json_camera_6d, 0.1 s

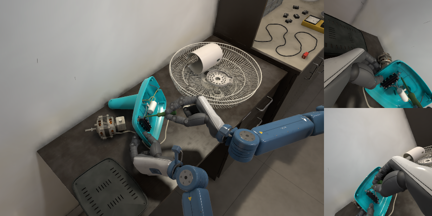R 31 18 923, -93 9 35, 8 -90 43, 0, tips 20 54 176, 32 68 175, 9 83 178, -14 61 79, -31 60 72. L -76 112 992, -21 -60 77, 92 -40 -6, 2, tips 23 -56 175, 33 -80 178, 10 -78 177, -14 -61 79, -31 -59 73. Camera 1636, 2 -66 -75
{"right": {"position": [0.031, 0.018, 0.923], "rotation": [-0.349, -0.432, -0.832, 0.078, -0.898, 0.434], "gripper": 0.000, "thumb": [0.020, 0.054, 0.176], "index": [0.032, 0.068, 0.175], "middle": [0.009, 0.083, 0.178], "ring": [-0.014, 0.061, 0.079], "little": [-0.031, 0.060, 0.072]}, "left": {"position": [-0.076, 0.112, 0.992], "rotation": [-0.342, -0.691, -0.637, 0.916, -0.396, -0.062], "gripper": 0.002, "thumb": [0.023, -0.056, 0.175], "index": [0.033, -0.080, 0.178], "middle": [0.010, -0.078, 0.177], "ring": [-0.014, -0.061, 0.079], "little": [-0.031, -0.059, 0.073]}}

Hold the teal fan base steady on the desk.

{"right": {"position": [0.029, 0.017, 0.927], "rotation": [-0.266, -0.817, -0.512, 0.251, -0.571, 0.781], "gripper": 0.000, "thumb": [0.022, 0.073, 0.170], "index": [0.031, 0.065, 0.174], "middle": [0.008, 0.068, 0.171], "ring": [-0.015, 0.062, 0.079], "little": [-0.031, 0.060, 0.073]}, "left": {"position": [-0.074, 0.112, 0.992], "rotation": [-0.344, -0.691, -0.636, 0.916, -0.395, -0.066], "gripper": 0.000, "thumb": [0.024, -0.066, 0.172], "index": [0.033, -0.076, 0.177], "middle": [0.008, -0.066, 0.171], "ring": [-0.014, -0.061, 0.079], "little": [-0.032, -0.059, 0.073]}}
